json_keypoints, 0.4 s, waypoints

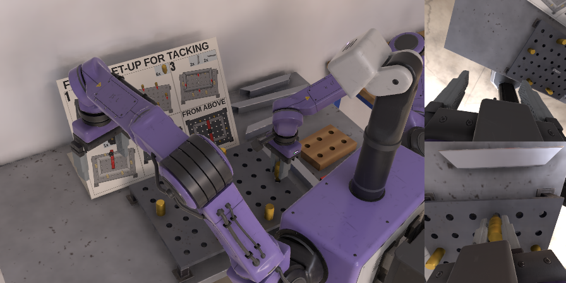R 397 -222 91, 0 0 -100, -99 13 0, 24. L 519 275 376, 0 0 -100, 0 -100 0, 94. Base. Camera -244 767 1226, 50 -55 -66, -72 -69 3
{"right": {"points": [397.3, -222.0, 211.4, 419.4, -225.3, 91.5, 375.4, -219.4, 91.4]}, "left": {"points": [518.6, 274.8, 495.8, 518.7, 217.9, 375.8, 518.7, 331.9, 375.8]}, "base": [0.0, 0.0, 0.000]}

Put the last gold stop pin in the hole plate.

{"right": {"points": [395.8, -221.2, 208.9, 406.1, -223.0, 88.9, 385.9, -220.3, 88.9]}, "left": {"points": [518.2, 275.3, 495.8, 518.4, 218.3, 375.8, 518.4, 332.3, 375.8]}, "base": [0.0, 0.1, 0.000]}
